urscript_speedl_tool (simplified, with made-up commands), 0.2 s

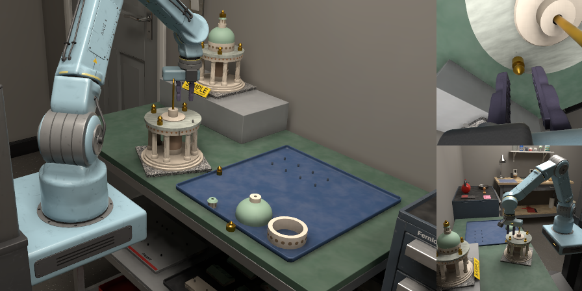R -59 543 1526, 0 100 1, -98 0 -19, 24. Camera 729, 2 42 91, 100 -5 0

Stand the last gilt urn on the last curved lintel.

speedl(in_tool([0.041, -0.023, -0.198, -0.02, -0.06, -0.15]), a=5)
rq_move(172)
